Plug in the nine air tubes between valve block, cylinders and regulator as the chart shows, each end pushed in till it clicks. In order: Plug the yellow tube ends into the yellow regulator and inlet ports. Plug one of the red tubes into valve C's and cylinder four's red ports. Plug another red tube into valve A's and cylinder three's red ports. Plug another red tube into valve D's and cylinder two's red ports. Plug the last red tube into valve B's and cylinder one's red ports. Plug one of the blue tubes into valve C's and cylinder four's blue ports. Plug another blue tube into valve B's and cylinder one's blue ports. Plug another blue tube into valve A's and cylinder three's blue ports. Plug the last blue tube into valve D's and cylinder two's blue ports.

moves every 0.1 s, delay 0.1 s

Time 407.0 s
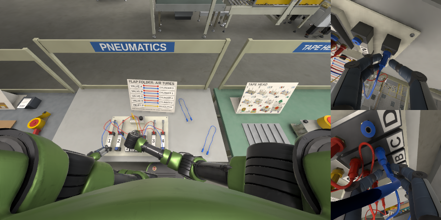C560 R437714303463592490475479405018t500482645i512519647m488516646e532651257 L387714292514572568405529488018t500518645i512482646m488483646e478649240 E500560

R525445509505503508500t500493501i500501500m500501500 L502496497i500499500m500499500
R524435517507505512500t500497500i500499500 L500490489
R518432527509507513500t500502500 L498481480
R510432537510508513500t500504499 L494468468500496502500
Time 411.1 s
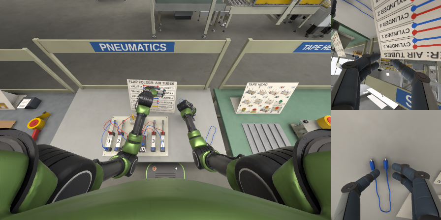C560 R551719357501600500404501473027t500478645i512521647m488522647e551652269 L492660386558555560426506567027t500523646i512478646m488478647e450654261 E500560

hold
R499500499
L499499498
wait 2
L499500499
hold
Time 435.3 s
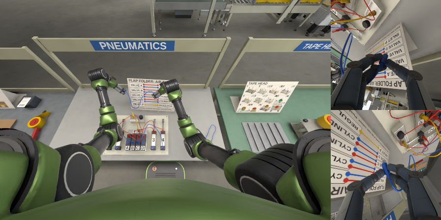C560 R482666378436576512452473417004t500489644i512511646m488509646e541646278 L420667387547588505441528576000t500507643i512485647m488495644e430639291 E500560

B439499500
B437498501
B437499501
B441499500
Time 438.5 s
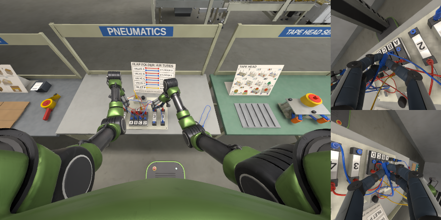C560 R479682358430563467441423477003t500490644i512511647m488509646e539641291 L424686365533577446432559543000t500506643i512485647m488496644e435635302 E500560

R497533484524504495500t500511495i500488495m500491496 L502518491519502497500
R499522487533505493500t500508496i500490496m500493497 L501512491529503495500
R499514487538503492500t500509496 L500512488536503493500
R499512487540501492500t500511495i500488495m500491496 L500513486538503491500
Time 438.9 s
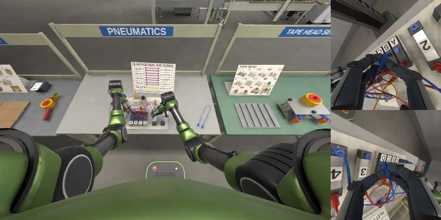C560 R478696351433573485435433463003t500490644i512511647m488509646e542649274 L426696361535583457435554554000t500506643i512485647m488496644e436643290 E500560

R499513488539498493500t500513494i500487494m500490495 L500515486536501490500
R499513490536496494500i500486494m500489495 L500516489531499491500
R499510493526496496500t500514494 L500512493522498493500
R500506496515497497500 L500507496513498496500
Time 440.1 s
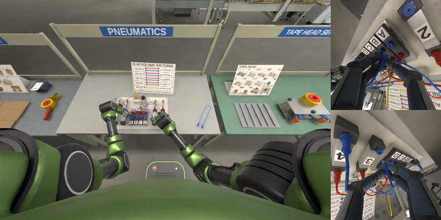C560 R478703348441576529432473432004t500490644i512511647m488509645e552655252 L425703358547588506441526576000t500506643i512485648m488496644e440654261 E500560

L501499498
hold
R502499499
hold
hold
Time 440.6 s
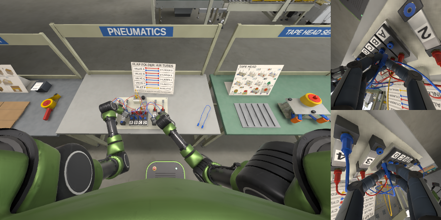C560 R478703348441576529432473432004t500490644i512511647m488509645e552655252 L425703358547588506441527576000t500506643i512485648m488496644e440654260 E500560

hold
R501508498502500502500 L501508499499500500500
R501515497503500505500 L501515499497500500500
R501519496 L501518499
R501515498 L501514500
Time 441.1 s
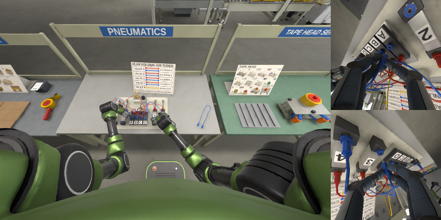C560 R478705348440574530432473431004t500490644i512511647m488509645e553655251 L425706357547588505441528576000t500506643i512485648m488496644e440654261 E500560

R501511499 L501510499
R501508499 L501508500
R501507499 L501507500
R500507500 L501507500
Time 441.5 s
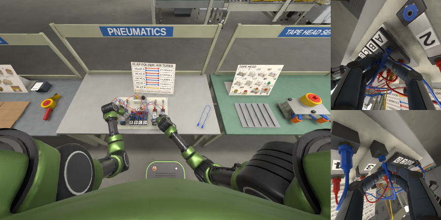C560 R478710348438572531433472431004t500490644i512511647m488509645e553655250 L425710358547588503441529576000t500506643i512485648m488496644e440654262 E500560

R501508500m500492497 L501507499
R501509500t500511495i500488495m500491497 L502509499
R501510500t500512494i500487494m500490496 L502510500
R501512500t500513494i500486494m500489496 L502511500
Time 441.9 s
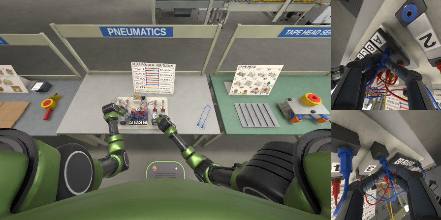C560 R477711349438572531433472431003t500490643i512511647m488509645e553655251 L425712359547588504441528576000t500505643i512484648m488496643e440654263 E500560

R501513500 L502512500
R501514500 L502513499
L502512500
R501510500
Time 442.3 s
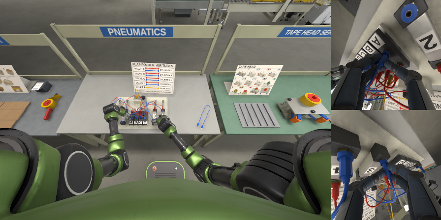C560 R477713349438571532433472431002t500491643i512512646m488510645e552655252 L425714359547588504441528576000t500504642i512483648m488496643e439653264 E500560

hold
hold
R501508500t500510496i500488495m500491496 L502506498t500492497i500517494m500504499
R501506500t500500499i500496498m500499499 L503504498t500503501i500509497m500496501
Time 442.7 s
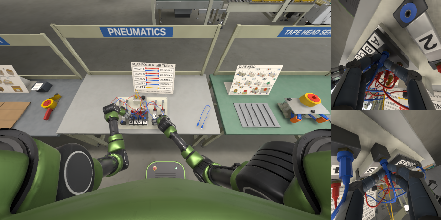C560 R477713350437571532433472431002t500491643i512512646m488510645e552655253 L425714360547588504441528576000t500504642i512482648m488496643e439653265 E500560

Rt500490502i500506500m500508501 Lt500514503i500500498m500486502
R501505499t500486503i500509501m500511502 L504504497t500518503i500496499m500483503
R501505499t500486503i500509501m500512502 Lt500517503m500483503
Rt500489502i500507500m500509501 L503498497t500509501i500495500m500487502
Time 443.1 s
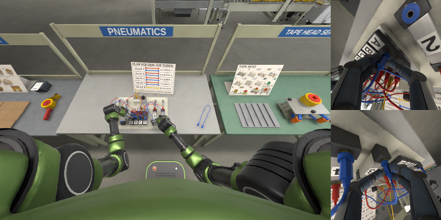C560 R478714349438572531433472431019t500482645i512518647m488517646e552655251 L426715358547588503441529575017t500517645i512481646m488484646e440653262 E500560

R502499498t500493501i500502500m500504500 Lt500503500i500498500m500491501
R503497497m500500499 L501495496m500493501
R507494495m500498500 L495487497t500499500
R511490494t500499500 L488476498m500497500
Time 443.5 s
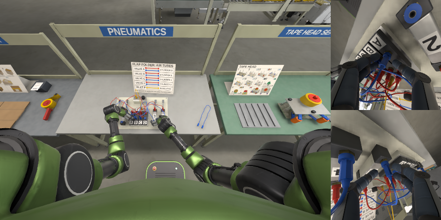C560 R478714348438572531433472431031t500474646i512522647m488522646e553655251 L426714357547588503441529576029t500523645i512478646m488476647e440654261 E500560

R516486492t500501500 L479461496502499501500
R520481490t500502500 L475449492504498502500m500501500
R526476486t500503500 L486442478506497503500
R532471483501502500500t500503500 L503441463507497503500m500504500
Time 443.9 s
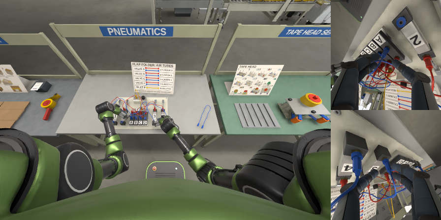C560 R483709345438572531433472431030t500475646i512521647m488521647e556655246 L419700355546589507439525575029t500522645i512478646m488474647e440654260 E500560

R537471480501504500500 L522447449507498502500
R541473479500507499500t500502499 L534453443m500503500
R543477479499510498500 L542460441502501499500m500502500
R545480480498511497500 L547465442499502498500
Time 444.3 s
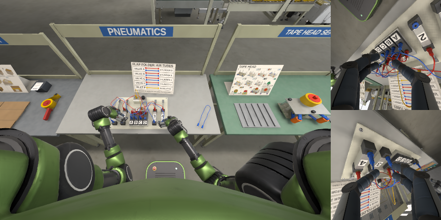C560 R496699339440572535429473435027t500478646i512521647m488521647e562655237 L425682340543589515437518575027t500522645i512478646m488478647e446655246 E500560

R545484480496512496500 L551472444497504497500
R546487480495513495500 L555477446496507496500
R547489481494515495500 L560484449495511495500
R549491482494517495500 L565490453494515495500
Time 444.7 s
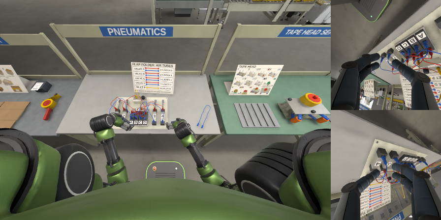C560 R512694333450577539419474448026t500478645i512521647m488521647e567653227 L443672320546588511441521578027t500522645i512478646m488479647e452653227 E500560

R549495486493519495500 L569497457494519496500
R550499491492520494500 L571503461494522496500
R550504498490522494500 L572508465495525496500
R550508503489523494500 L573513469496526496500
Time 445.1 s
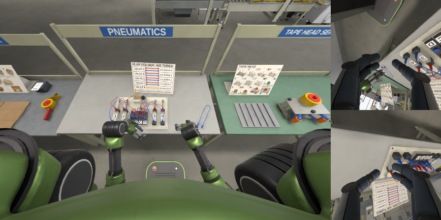C560 R530692329464583542408475470026t500478645i512521647m488521647e567651221 L467671306550587494461529587027t500522645i512478646m488479647e447650215 E500560

R548512510489524494500 L574518473499527496500
R547515515489524494500 L575522477500526495500
R545518519488524495500 L575528482501524495500
R544521522487523495500 L574533487501520494500
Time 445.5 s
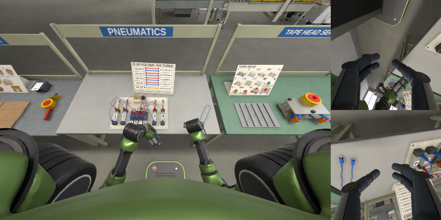C560 R548697332481590539402479500026t500478645i512521647m488521647e562653225 L492677296548584477491531595027t500522645i512478646m488479647e434649216 E500560

R542523524485522495500 L572540494501516494500
R540524525484521495500 L569545501501511494500
R538525524483520496500 L564551508500507495500
R536526523483519496500 L559554514499504496500
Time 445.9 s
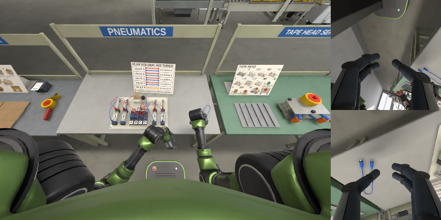C560 R562705339494597525405487529026t500478645i512521647m488521647e557655242 L517691295548582469510530595027t500522645i512478646m488479647e432653229 E500560

R531526519482516497500 L555557518
R525526515483512498500 L551556521498500499500
R516524510487507499500 L542549519498499500500
R510521505492504499500 L532538515498499501500
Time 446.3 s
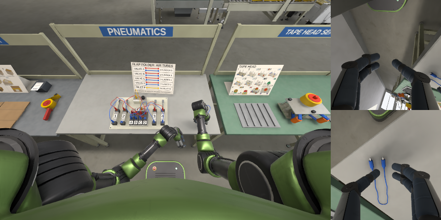C560 R573715345500600505412498547026t500478645i512521647m488521647e556654263 L536710301549580466514532594027t500522645i512478646m488479647e442655242 E500560

R504514501 L520525509
R501508499 L510514504
R499502499500500500500
R499500499 L501501499
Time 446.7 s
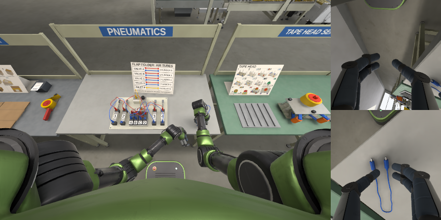C560 R574720346500600500413501549026t500478645i512521647m488521647e556652269 L542719304549580465513534593027t500522645i512478646m488479647e450655250 E500560

L500500499500500500500
hold
hold
hold
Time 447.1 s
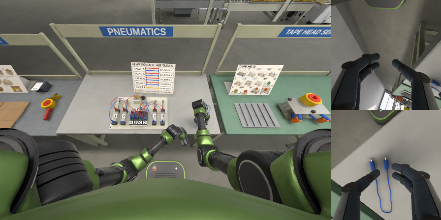C560 R575720346500600500413501549026t500478645i512521647m488521647e557652270 L543719305549580465513534593027t500522645i512478646m488479647e450655250 E500560

hold
L498500499
R498499498
L498500499
hold
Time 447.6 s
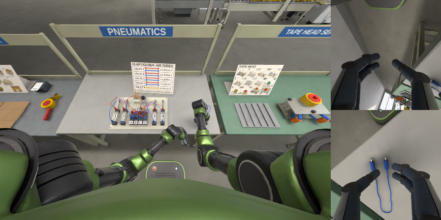C560 R575720346500600500413500549026t500478645i512521647m488521647e556652270 L542719305549580465513534593027t500522645i512478646m488479647e450655250 E500560

hold
hold
R498508498500499500500
R497516498500498500500
R497522498
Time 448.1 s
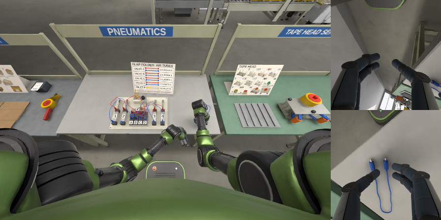C560 R574720346500600500413500549026t500478645i512521647m488521647e556652269 L542719305549580465513534593027t500522645i512478646m488479647e450655250 E500560

R498521498
R499517498
R499512499t500503501i500496500m500495500
R499506499t500504501i500495500m500494500
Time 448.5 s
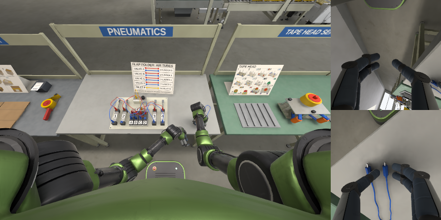C560 R574728346500600499412501548026t500478645i512521647m488521647e556652270 L542719305549580465513534593027t500522645i512478646m488479647e450655250 E500560

Rt500504500i500495500
Rt500506500i500495500m500495500
Rt500506500i500495500m500494500
Ri500495500
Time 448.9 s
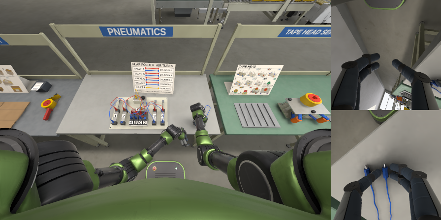C560 R574729346500600500412501548017t500482646i512516647m488516647e556652271 L542719305549580465513534593027t500522645i512478646m488479647e450655250 E500560

Rt500505500i500495500m500495500
Rt500501500i500497500m500499500
Rt500507497i500495498m500495498
Rt500514494i500491496m500490496
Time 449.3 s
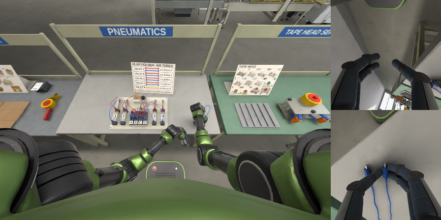C560 R574729346501600500412501548010t500485646i512513647m488512647e556652271 L542719305549580465513534593027t500522645i512478646m488479647e450655250 E500560

R500499499t500519491i500487494m500486494
R500486498501500500500t500517492
R500470497503498499500i500487494m500486494
R500449494508492494500
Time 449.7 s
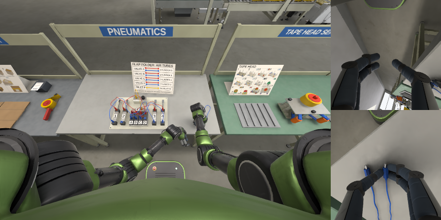C560 R574728346500600500412500548007t500487645i512512647m488512647e556652270 L542719305549580465513534593027t500522645i512478646m488479647e450655250 E500560

R501436488512485488500
R501425483512479481500
R502421480509475475500
R502419480504473470500
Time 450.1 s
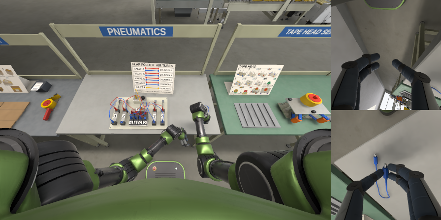C560 R574709343511599512406506535007t500487645i512512646m488511647e555655256 L542719304549580464513534593027t500522645i512478646m488479647e450655250 E500560

R503420479499474467500
R504420479495477463500
R504420478493481461500
R503420479491486460500
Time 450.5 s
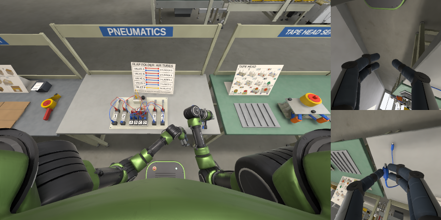C560 R576680337541589522409541505007t500487645i512512646m488511647e557655243 L542719305549580465513534593027t500522645i512478646m488479647e450655250 E500560

R503420480490491460500
R503420481490499461500
R502421484492505463500 L500498501
R501424487495510468500 L505492509503498498500
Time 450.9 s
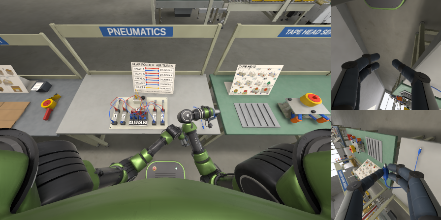C560 R578652330574563521438577488007t500487645i512512646m488512647e558655240 L542719305549580465513534593027t500522645i512478646m488479647e450655250 E500560

R501431490498513474500 L512485520506496495500
R500441493500513481500 L520476533511493490500
R500451495502512487500 L526470543514491487500
R500457496504509493500 L530466549517490485500
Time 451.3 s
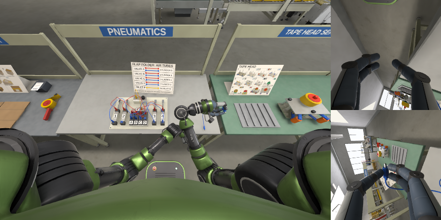C560 R580627326593537507464593491007t500487645i512512646m488512647e555655248 L546715311554579471510527596027t500522645i512478646m488479647e452655251 E500560

R501460496506507497500 L533466551517491485500
R501460497505504499500 L534469549515492486500
R500460497 L534473545512494488500
R500459498 L530483534508496492500
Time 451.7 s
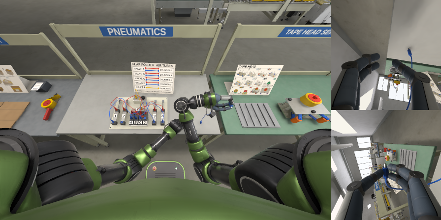C560 R580613325595531500469595499007t500487645i512512646m488512647e552655256 L557703329569572493503507600027t500522645i512478646m488479647e456654256 E500560

R499460498 L525494522
R499469498 L517500510
R499481498 L509501504
hold
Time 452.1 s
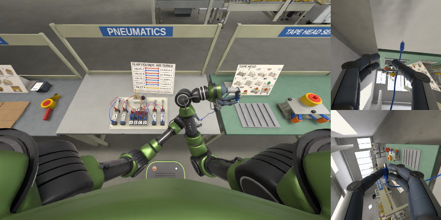C560 R580601325595532500468595500007t500487645i512512646m488512647e548653263 L566699339574567500500501600027t500522645i512478646m488479647e463652262 E500560

hold
hold
R499499499500500499500
hold
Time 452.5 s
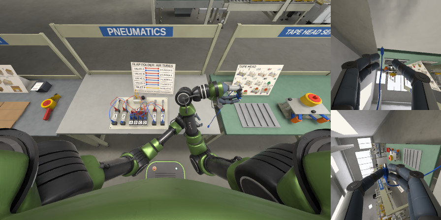C560 R580598325595531500469595500007t500487645i512512646m488512647e548653264 L568700340574567500500500600027t500522645i512478646m488479647e464652263 E500560

hold
hold
hold
hold
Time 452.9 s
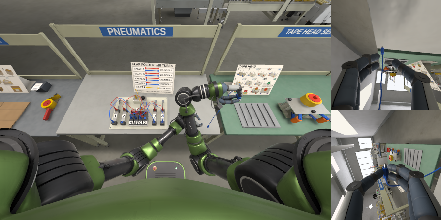C560 R580598325595530500470595499007t500487645i512512646m488512647e548653264 L568700340574567500500500600027t500522645i512478646m488479647e464652263 E500560

hold
hold
hold
L502501499500499499500
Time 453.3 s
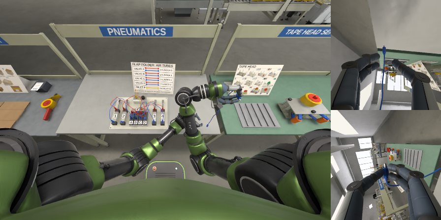C560 R580597325595530500470595499007t500487645i512512646m488512647e548653264 L568700340574567500500500600027t500522645i512478646m488479647e464652263 E500560

L515511497498497497500
L531522495495495494500
L541530494493494492500
L542531495492494492500
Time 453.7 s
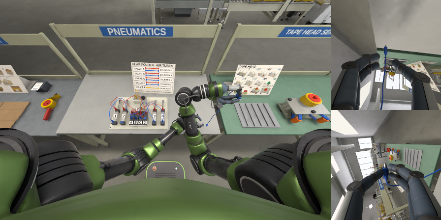C560 R580597325595530500470595499007t500487645i512512646m488512647e548653264 L573703339576565501497503600027t500522645i512478646m488479647e467651265 E500560

Rt500515494i500486494m500485493 L534525496494496495500
L525518497
L514510498
L507505498
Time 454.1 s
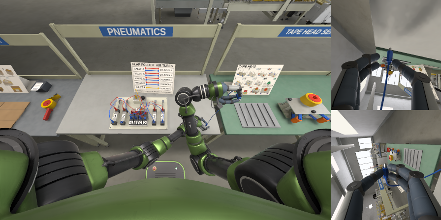C560 R580598325595530500470595499007t500487645i512512646m488511646e547653264 L585712338581559500492511599027t500522645i512478646m488479647e478645271 E500560

hold
hold
L499499500499500500500
hold
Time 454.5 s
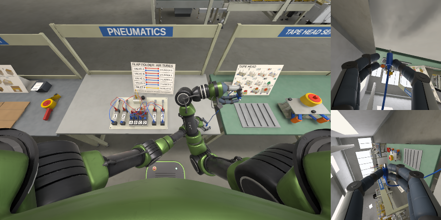C560 R580597325595530500470595499007t500487645i512512646m488511646e548653264 L588714338581559500492511599027t500522645i512478646m488479647e481644272 E500560

hold
L499500499
hold
hold
